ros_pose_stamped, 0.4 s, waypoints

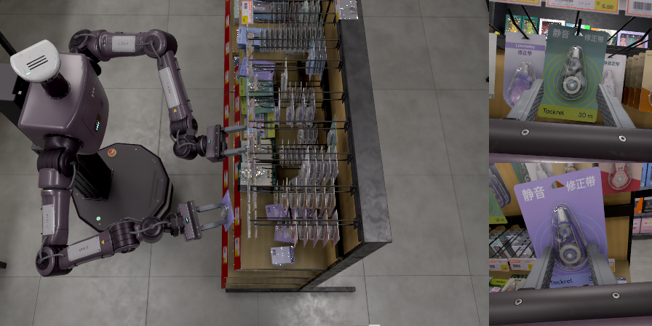R 613 -359 1216, 92 35 -18, 33 -94 -11, 40. L 662 -123 1254, 91 6 42, 7 -100 0, 64. Base. Camera 689 -689 2490, -1 37 -93, 100 8 2
right_pose: {position: {x: 0.6133, y: -0.3585, z: 1.2155}, orientation: {x: -0.762, y: -0.095, z: -0.622, w: 0.152}}
right_gripper: {position: 0.0399}
left_pose: {position: {x: 0.6620, y: -0.1231, z: 1.2541}, orientation: {x: -0.538, y: -0.018, z: -0.842, w: 0.031}}
left_gripper: {position: 0.0642}
base: {forward: 0.0000, left: 0.0000, turn_left: 0.000}

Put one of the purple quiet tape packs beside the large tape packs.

right_pose: {position: {x: 0.6132, y: -0.3574, z: 1.2159}, orientation: {x: -0.762, y: -0.095, z: -0.622, w: 0.151}}
right_gripper: {position: 0.0333}
left_pose: {position: {x: 0.6099, y: -0.0161, z: 1.1759}, orientation: {x: -0.706, y: 0.057, z: -0.705, w: -0.032}}
base: {forward: 0.0000, left: -0.0001, turn_left: 0.000}
